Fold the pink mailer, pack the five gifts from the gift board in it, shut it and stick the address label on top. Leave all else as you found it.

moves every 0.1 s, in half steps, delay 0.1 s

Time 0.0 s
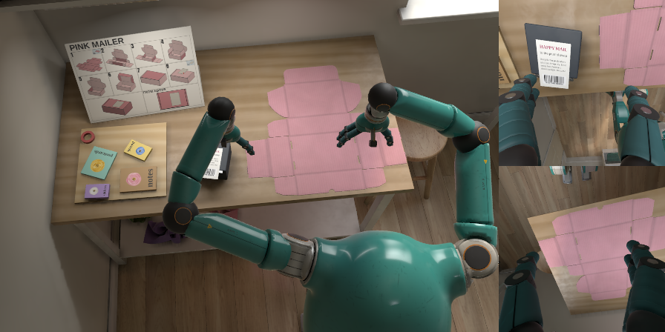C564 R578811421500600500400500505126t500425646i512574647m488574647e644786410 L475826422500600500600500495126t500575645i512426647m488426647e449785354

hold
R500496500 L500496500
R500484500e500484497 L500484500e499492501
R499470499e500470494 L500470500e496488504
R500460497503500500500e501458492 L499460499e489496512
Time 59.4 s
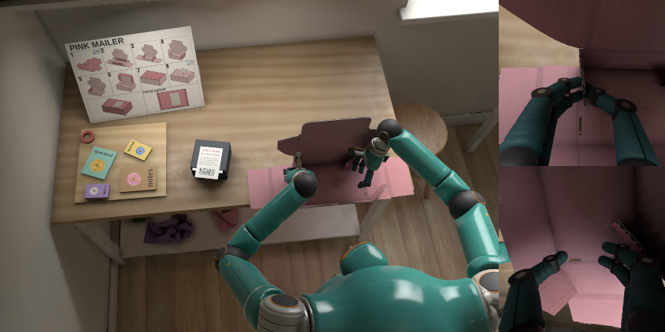C564 R583858413479595478502523597030t500480641i512530645m488525644e643812370 L530857417497583555600500506000t500509644i512494646m488497646e479829336

R514502504492504497500t500489504i500500501m500505502
R514502504492504497500t500483507i500506504m500511504
R513500502490504498500t500476506i500517504m500518504
R514498501490504498500t500488502i500514502
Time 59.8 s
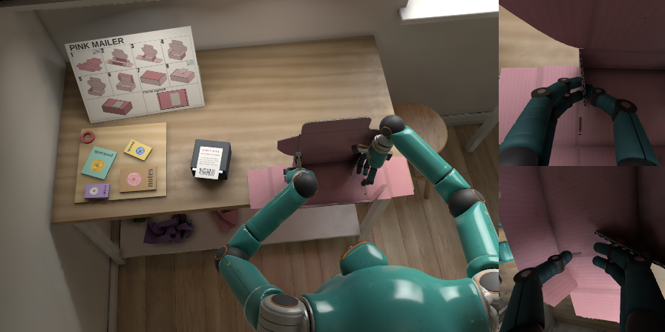C564 R586858413480594472505529595040t500471645i512529647m488528646e643811370 L530857417497583555600500506000t500509644i512494646m488497646e479829336

R527498506i500512501
R542498511i500503500
R552496505i500497499
R558494496e556488493
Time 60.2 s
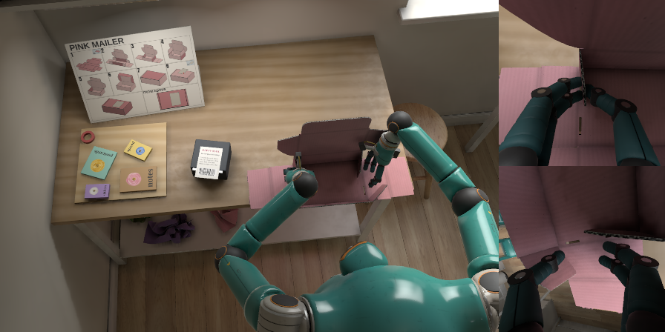C564 R594858414480593470506531595053t500465645i512537647m488534646e647810370 L530857417497583555600500506000t500509644i512494646m488497646e479829336

R540496494e544486496
R517498498
Ri500499500
hold
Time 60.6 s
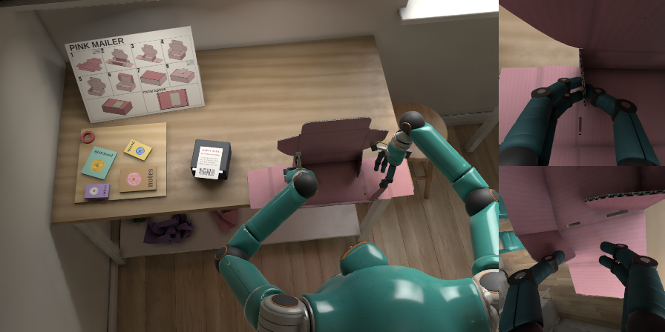C564 R599857413480593471506531595052t500465645i512535647m488534646e653808369 L530857417497583555600500506000t500509644i512494646m488497646e479829336

Rt500502500i500498500m500498500
R516502509t500503500
R536502519t500511498i500492499m500492499
R544502507506498500500t500501500i500499500m500500501
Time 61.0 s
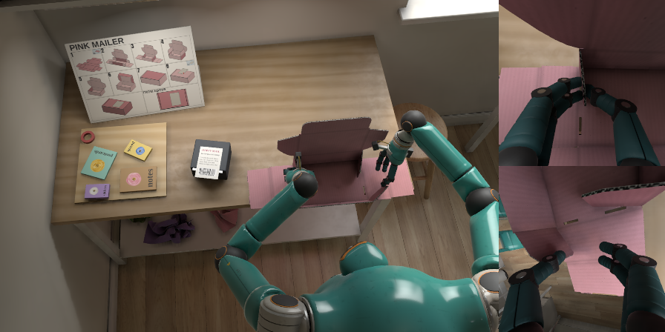C564 R603857415480593470506531595045t500469645i512532646m488531646e654807369 L530857417497583555600500506000t500509644i512494646m488497646e479829336

R541504485514494504500t500509498i500492499m500493499
R526504472522490504500t500497501i500500501m500501501
R507500472527488503500
R496498474528488505500i500502500
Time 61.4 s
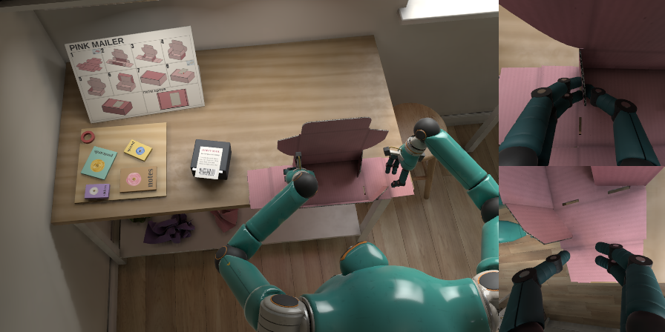C564 R609857411479597484499516599041t500471645i512529647m488529647e666811362 L530857417497583555600500506000t500509644i512494646m488497646e479829336

R494498476528488507500i500501500m500501500
R476500473524488506500
R453500475518492503500
R449492497510496502500
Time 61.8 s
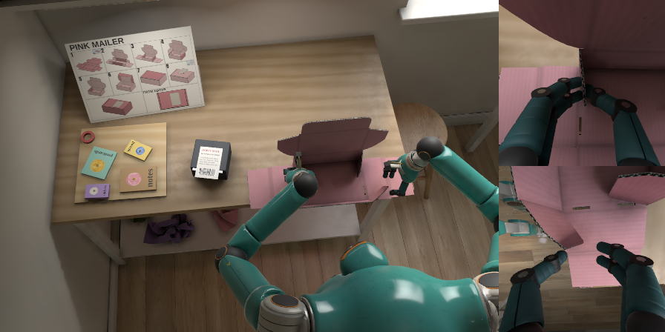C564 R603857405477597500491497600043t500469646i512530647m488530647e671814356 L530857417497583555600500506000t500509644i512494646m488497646e479829336

R462484526t500498500i500502500m500502500
R467484535t500497500
R467488526i500502500m500502500
R475498520490504498500t500496500i500504500m500504500
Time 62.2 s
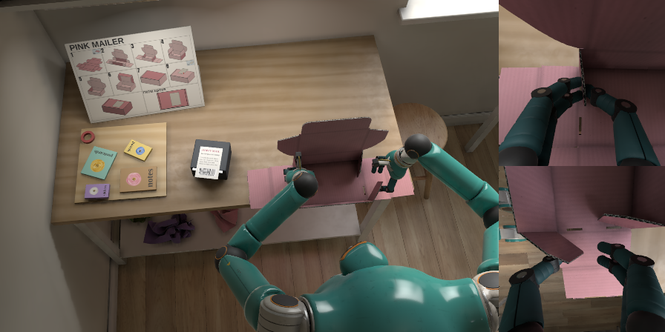C564 R595854411476597501491497599048t500466646i512531647m488531647e664813362 L530857417497583555600500506000t500509644i512494646m488497646e479829336

R483508517479510497500i500503500m500503500
R488514516473512497500t500494500i500505500m500505500
R488514513472512495500
R488514513471512494500
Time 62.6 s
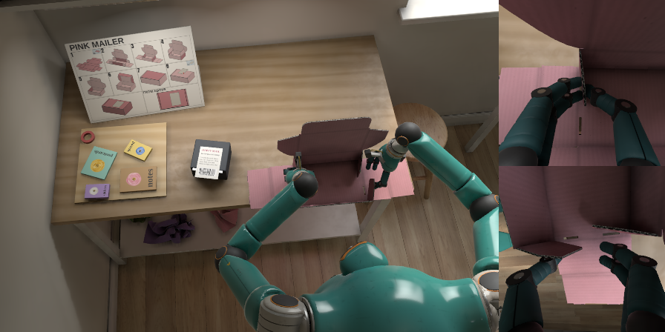C564 R592856414478596485499515599058t500461646i512536647m488536647e654811368 L530857417497583555600500506000t500509644i512494646m488497646e479829336

R488514513473512494500t500496500i500503500m500503500
R476512506480508496500t500492499i500507500m500507500
R460510498490502498500t500495499i500504500m500504500
R455508492504496502500t500489499i500510500m500509500
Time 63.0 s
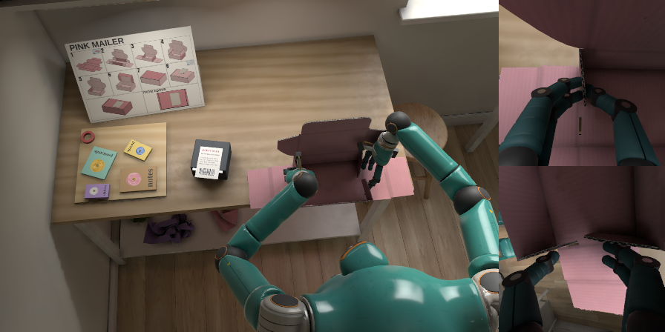C564 R587858414480594471505530595069t500454645i512541647m488541647e643808371 L530857417497583555600500506000t500509644i512494646m488497646e479829336

R457504490515492505500t500494500i500504500m500504500
R464504492518490505500t500487500i500513500m500511500
R478504496515492502500t500494500i500507499m500503500
R486504499513494502500t500487499i500515499m500510500
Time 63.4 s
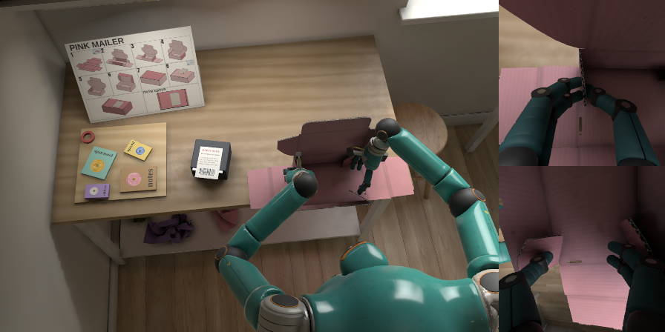C564 R580859413479596481499519598089t500444645i512550647m488549647e643811370 L530857417497583555600500506000t500509644i512494646m488497646e479829336

R487504501511496503500t500495500i500508499m500503500
R489504499511496503500t500488498i500516498m500511499
R490504498510496502500t500494500i500508499m500503500
R492504499508498501500t500495499i500509499m500505500
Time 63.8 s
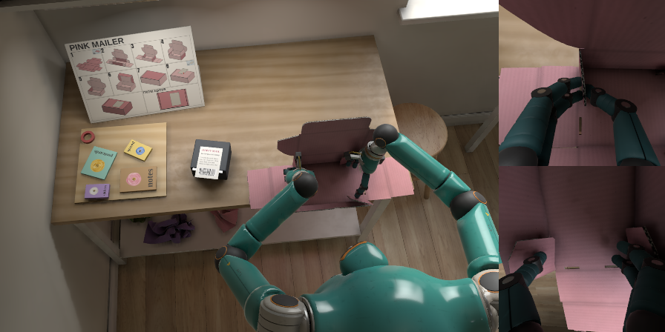C564 R577859412477597488495511599109t500434644i512563646m488557647e645813369 L530857417497583555600500506000t500509644i512494646m488497646e479829336

R493504501508498501500t500504501i500501500m500498500
Rt500509501i500495500
R501500501497500500500t500510502i500491501m500496500
R505498503493502498500t500506501i500494501m500495500
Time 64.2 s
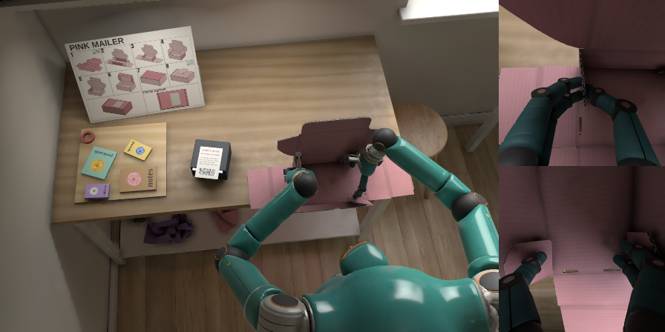C564 R577860412477597490495509599097t500442646i512558647m488555647e645813368 L530857417497583555600500506000t500509644i512494646m488497646e479829336

R505500503493502498500t500505500i500492500m500495500
R507500502492502499500t500507500i500496500m500495500
R507500502492502499500t500508500i500494500m500495500
R508500503493502498500t500508500i500495500m500495500
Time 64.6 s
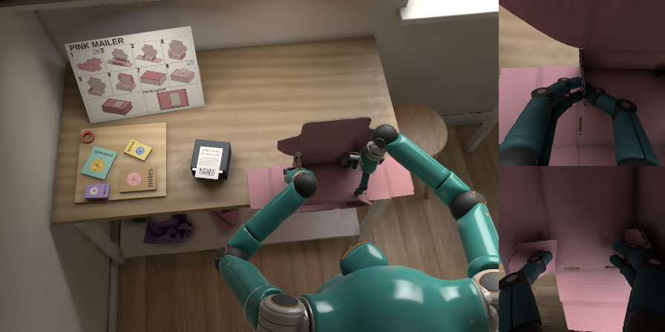C564 R578859413478596485496514599085t500449646i512552647m488550647e644812369 L530857417497583555600500506000t500509644i512494646m488497646e479829336

R510500502493504498500t500507500i500493500m500495500
R513500502493504498500t500506500m500495500
R513498502493504498500t500506500i500494500m500495500
R513498502493504498500t500506500i500495500m500495500
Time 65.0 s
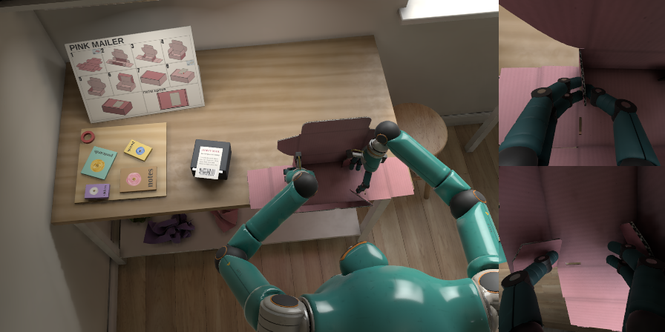C564 R581859413478596481499519598070t500457646i512544647m488544647e644811370 L530857417497583555600500506000t500509644i512494646m488497646e479829336

R511500503493502498500t500506500i500493500m500493500
R511502503493502498500m500495500
R513500502493504498500t500505500i500493500m500493500
R513500502493504498500t500505500
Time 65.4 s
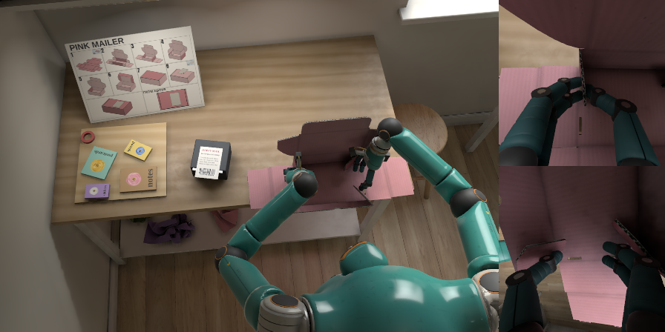C564 R583859413479595477502524597057t500463646i512537647m488537647e644810370 L530857417497583555600500506000t500509644i512494646m488497646e479829336

R511500503493504498500t500501500i500499500m500499500
R511500503493502498500t500507499i500494499m500494499
R514500504493502498500t500510498i500491499m500491499
R525500507493502498500t500507499i500494499m500494499
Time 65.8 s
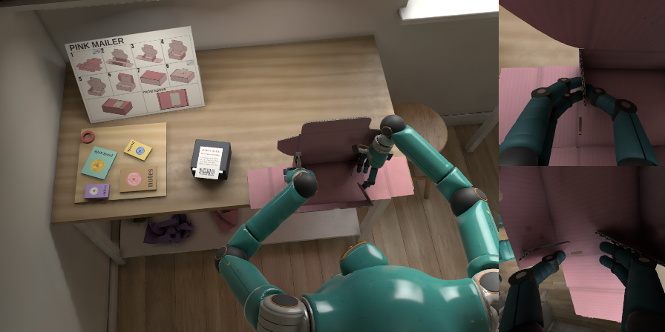C564 R586858413480594472504529596043t500470645i512531646m488531646e644809371 L530857417497583555600500506000t500509644i512494646m488497646e479829336

R538498512t500501500i500499500m500498500
R552494507t500495501i500502501m500502501
R558494496t500492501i500506501m500506501e553496490
R543496494t500493501e540498491
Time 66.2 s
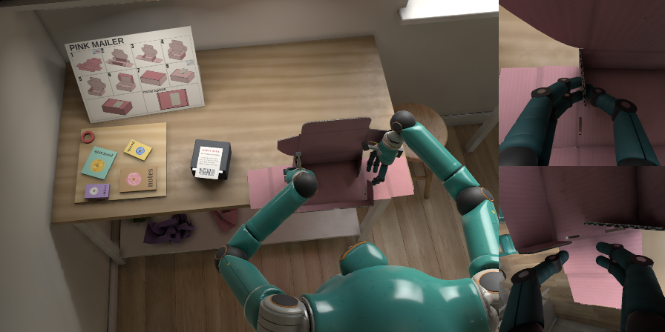C564 R597857414480594471505530595044t500469645i512530647m488531647e651808370 L530857417497583555600500506000t500509644i512494646m488497646e479829336

R517498498500500500500i500504500
hold
hold
R502500485510510499500
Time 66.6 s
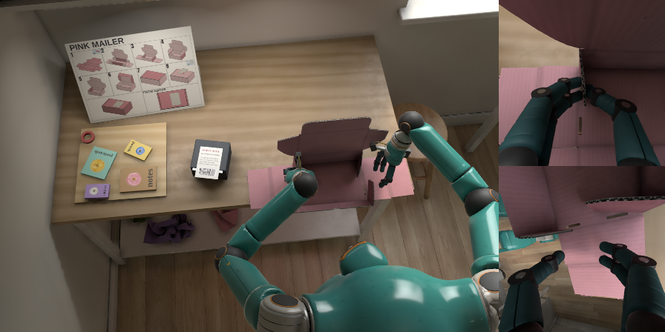C564 R599857414480594471505530595052t500465646i512534647m488534647e653808369 L530857417497583555600500506000t500509644i512494646m488497646e479829336

R507498469520522498500
R511498461524526497500
R509496462524526497500
R507496462523524499500
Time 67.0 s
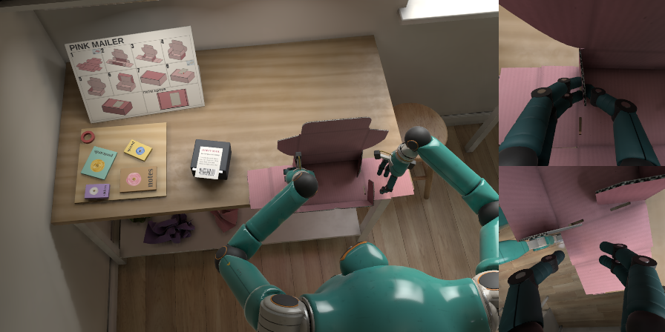C564 R601856406479597492522513597052t500465646i512534647m488534647e666814360 L530857417497583555600500506000t500509644i512494646m488497646e479829336

R507498459521526500500
R503500455517528501500
R496502453513530502500
R489506454505534503500
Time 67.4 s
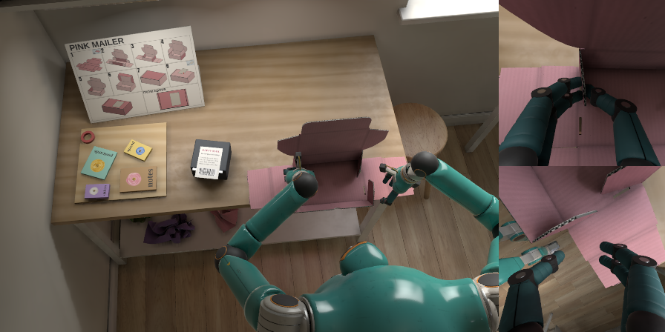C564 R601856397478597510542500591052t500465646i512534647m488534647e673819351 L530857417497583555600500506000t500509644i512494646m488497646e479829336

R484506455501534504500
R473506470497534505500
R464504489495534507500
R470502511499530511500
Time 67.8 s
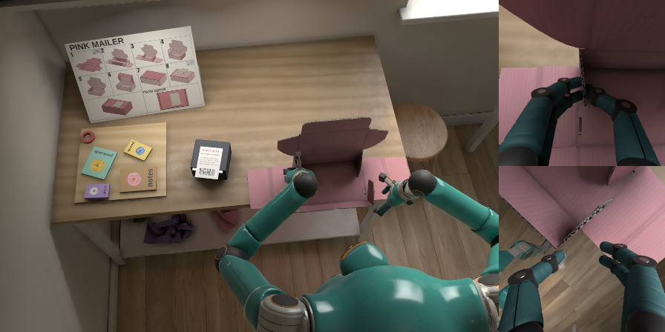C564 R596857390478596515565503576052t500465646i512534647m488534647e670825348 L530857417497583555600500506000t500509644i512494646m488497646e479829336

R484500527506528516500
R495500537509526519500
R501500537511524522500
R519504515513524523500e531518451
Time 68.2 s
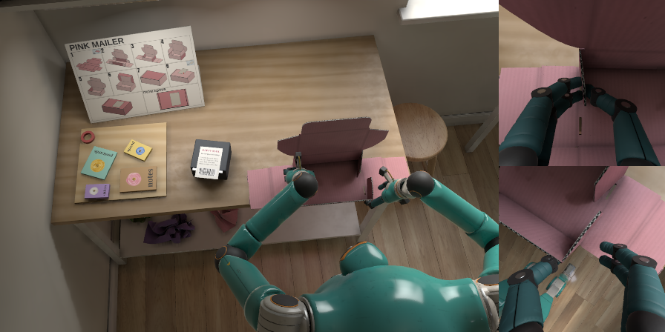C564 R593856397469591526578509562053t500464646i512534647m488534647e670829344 L530857417497583555600500506000t500509644i512494646m488497646e479829336

R539512495513526523500e549520422
R552518486516524521500
R558520484520520520500t500499499i500502500m500502500
R560526484526514511500
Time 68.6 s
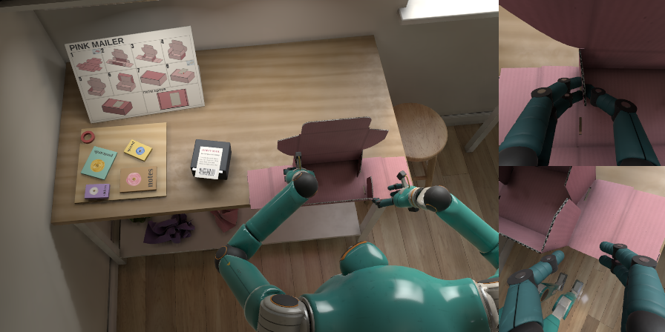C564 R603859395460581543586516549053t500464646i512534647m488534647e681834324 L530857417497583555600500506000t500509644i512494646m488497646e479829336

R564526488535510504500t500499500
R566526490538508501500
R564526491537508499500t500498500i500502500m500503500
R556526493535514501500
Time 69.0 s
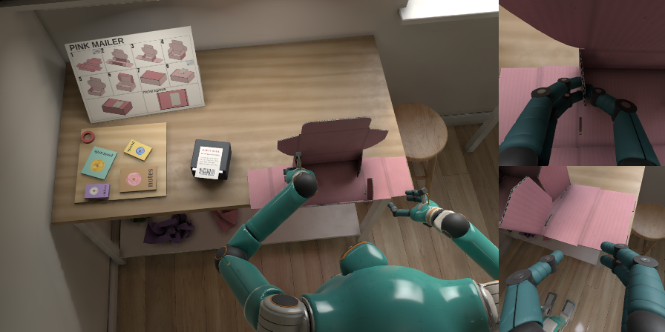C564 R618864393463566565589504546056t500463645i512536647m488536647e688834299 L530857417497583555600500506000t500509644i512494646m488497646e479829336

R544524496531520502500t500498500i500502500m500502500
R530522498527524503500
R518520500522528504500
R514518501521532505500
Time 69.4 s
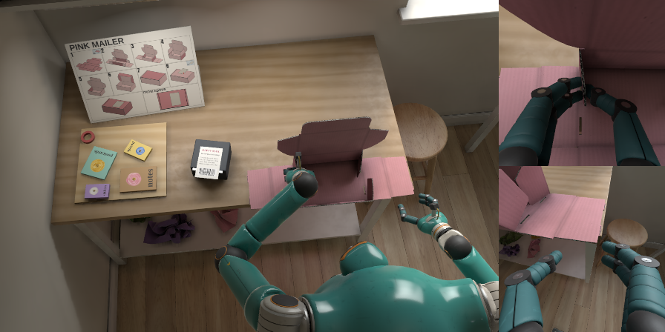C564 R625869393474550583595499530059t500461645i512538647m488538647e676841279 L530857417497583555600500506000t500509644i512494646m488497646e479829336

R513518502521532505500
R511518503521532505500 Lt500472483i500523487m500526484
R511518503518530505500
R507512502510518502500
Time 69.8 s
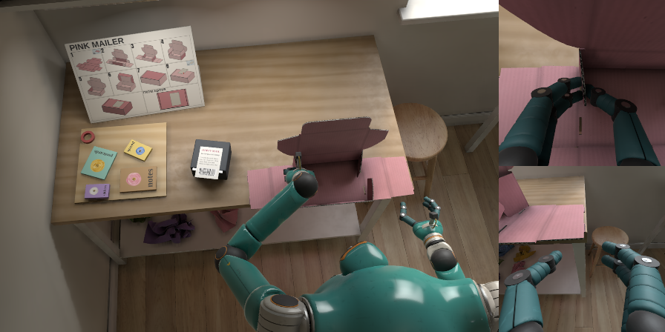C564 R629872394493536593600500507060t500461645i512538647m488538647e650849267 L530857417497583555600500506000t500509644i512494646m488497646e479829336

Re475504493
hold
hold
hold
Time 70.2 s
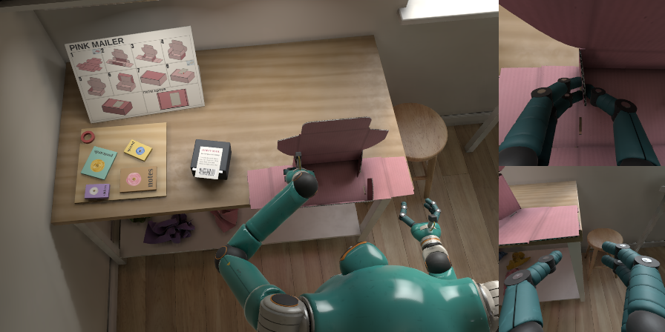C564 R629872394496535594600500505060t500461645i512538647m488538647e647849266 L530857417497583555600500506000t500509644i512494646m488497646e479830336

hold
R499500501
hold
hold
R500500500
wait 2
R499500517
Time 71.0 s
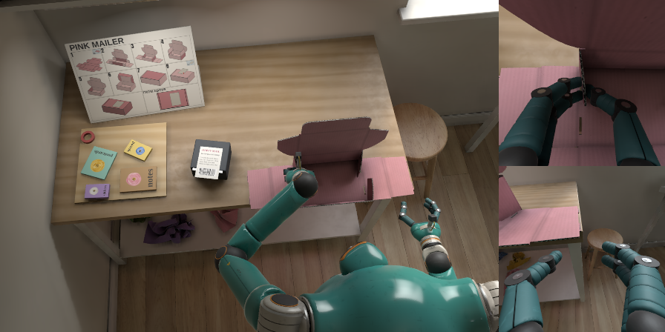C564 R629872394496535594600500505060t500461645i512538647m488538647e647849266 L530857417497583555600500506000t500509644i512494646m488497646e479830336

R497500532t500496500i500504500m500504500
R498500540
R499498535e508508536
R503478521500498500500t500491500i500509500m500509500e524502524
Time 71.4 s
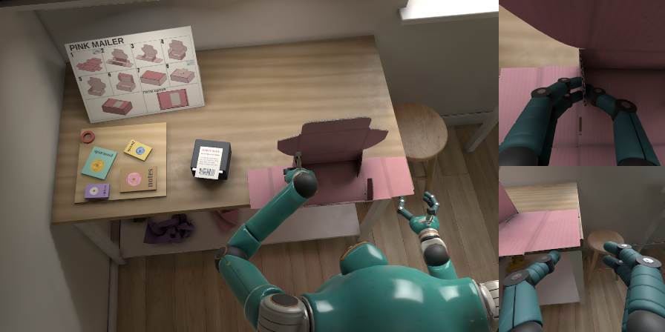C564 R628872401496535594600500505066t500458645i512541647m488541647e647851273 L530857417497583555600500506000t500509644i512494646m488497646e479829336

R507454507500496500500t500496500i500504500m500504500e543494515
R509442508497486500500t500487500i500511500m500511500
R508432515494476500500t500486500i500510500m500510500
R500430516489470499500t500486499
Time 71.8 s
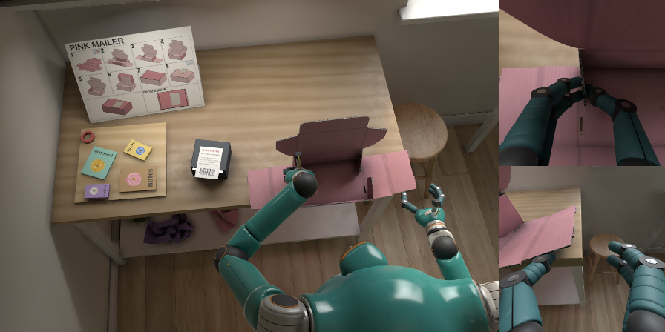C564 R630860403486537592599500515089t500445646i512551647m488551647e665847280 L530857417497583555600500506000t500509644i512494646m488497646e479829336

R486426515487470498500t500490499
R464424511486476496500
R456432507486482496500t500497499e542472583
R498474510493484498500t500500499e551460543
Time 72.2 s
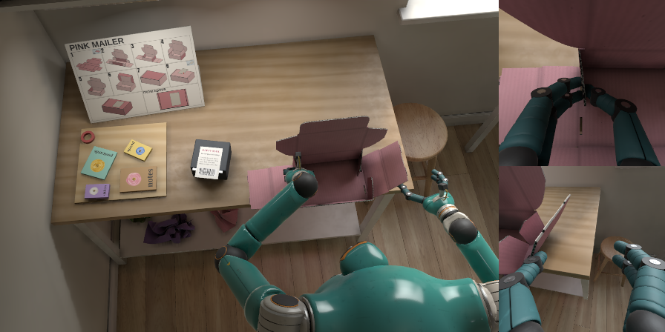C564 R623844405471546584595500533101t500437645i512555647m488555647e682839298 L530857417497583555600500506000t500509644i512494646m488497646e479829336

R554522516500484500500
R581546519503482500500t500502500
R578546524504482499500t500502500
R566550538507480496500t500503501
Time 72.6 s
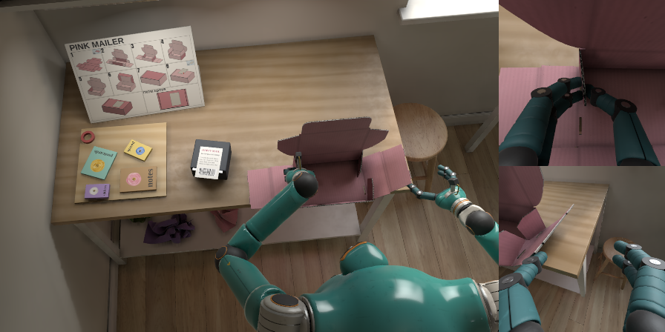C564 R637851409461545580589498545099t500439644i512555647m488555647e697824297 L530857417497583555600500506000t500509644i512494646m488497646e479830336

R549548550509478495500t500504501
R529536557509480495500
R511524557509484495500
R499520557509486495500
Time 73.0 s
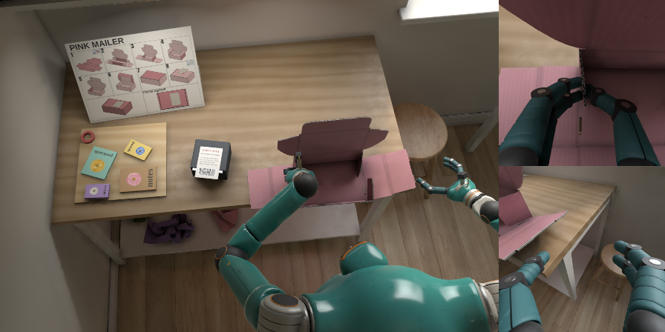C564 R644859421451541577582491557096t500443645i512555647m488555647e705806315 L530857417497583555600500506000t500509644i512494646m488497646e479829336

R493518565509486495500
R486518574507484493500e471456609
R485514561506486495500e468474582
R490508528e482490537
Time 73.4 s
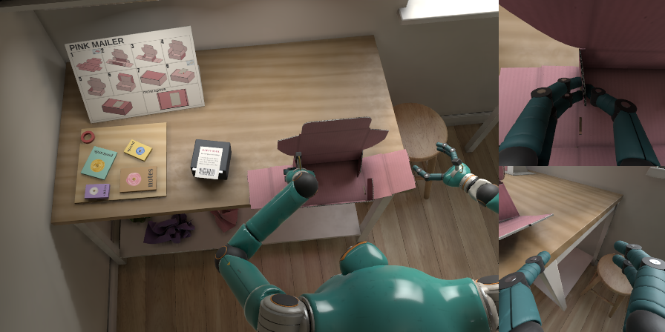C564 R641862435444538574575484565095t500443645i512555647m488555647e700797336 L530857417497583555600500506000t500509644i512494646m488497646e479829336

R497504505499498499500e497498508
hold
hold
hold
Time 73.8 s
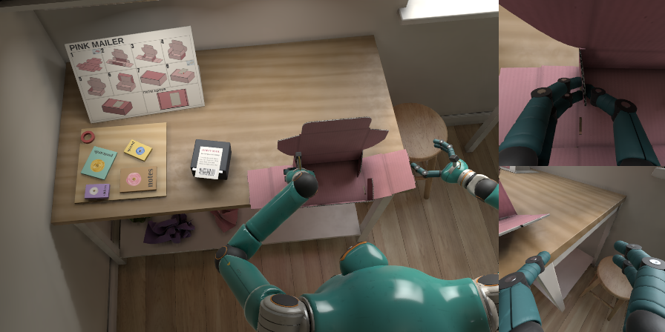C564 R641863435444539573574484566095t500443645i512555647m488555647e699797337 L530857417497583555600500506000t500509644i512494646m488497646e479829336

R485492498
R469482495
R461478495
R462476496
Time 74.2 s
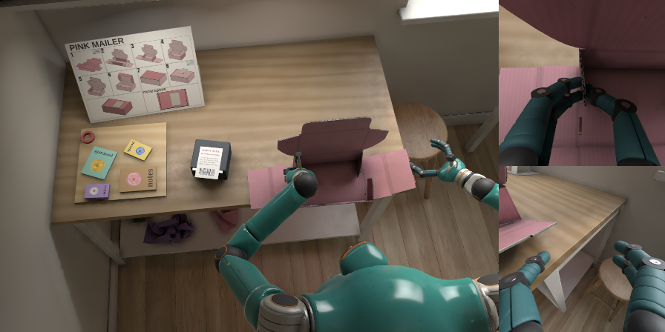C564 R636859434444539573574484566095t500443645i512555647m488555647e700799335 L530857417497583555600500506000t500509644i512494646m488497646e479829336

R476464500496500501500
R487450501491502502500 L499518499
R480446499487504503500 L499510501492500499500
R469456495481504503500 L497502503487500501500
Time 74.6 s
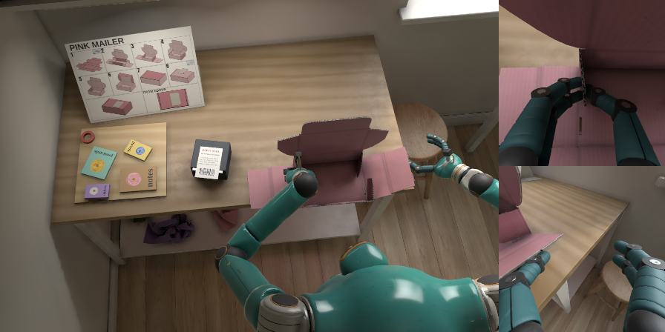C564 R631850434444542572575489565095t500443645i512555647m488555647e701795335 L530857417497584554600500506000t500509644i512494646m488497646e479829337

R470470497479508503500 L498498504489500499500
R473480494477512501500 L500498503492502499500
R465478488479516497500 L500502500494502500500
R454466487485518495500 L500502500497500500500
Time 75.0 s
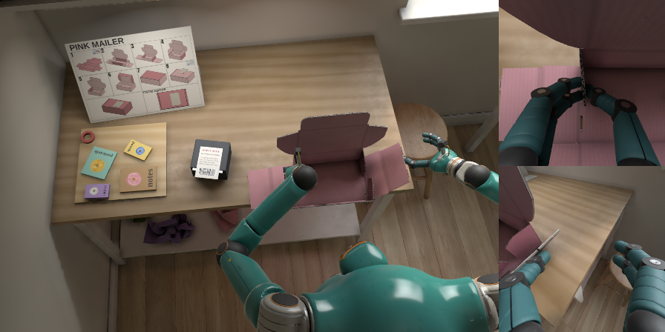C564 R624844432450553568580499559095t500443645i512555647m488555647e700796336 L530856417498587549600500505000t500509644i512494646m488497646e480827339

R450466489489518494500e476530518
R448472487492520494500i500501500e471528528
R444476485493522495500t500504500i500497500m500496500
R444484485492522497500t500511501i500491501m500491501
